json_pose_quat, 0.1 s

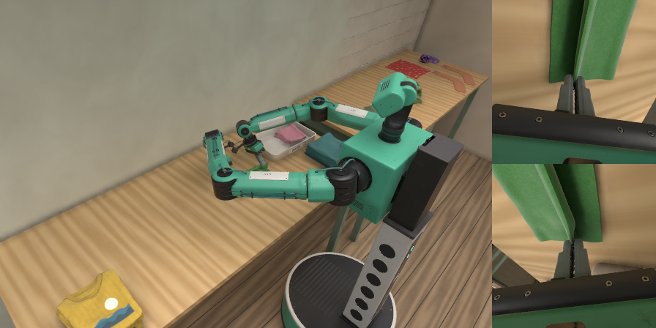R 583 57 841, -46 -26 -85, 89 -20 -41, 3. L 606 279 841, -45 0 -89, -89 7 45, 4. Base. Camera -303 1157 1946, 53 -58 -62, -70 -71 6
{"right": {"position": [0.583, 0.057, 0.841], "rotation": [0.055, -0.727, -0.630, 0.266], "gripper": 0.003}, "left": {"position": [0.606, 0.279, 0.841], "rotation": [0.172, 0.662, -0.712, -0.157], "gripper": 0.004}, "base": [0.000, 0.000, 0.000]}

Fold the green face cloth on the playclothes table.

{"right": {"position": [0.586, 0.056, 0.838], "rotation": [0.053, -0.727, -0.631, 0.266], "gripper": 0.000}, "left": {"position": [0.608, 0.280, 0.836], "rotation": [0.170, 0.662, -0.713, -0.159], "gripper": 0.000}}
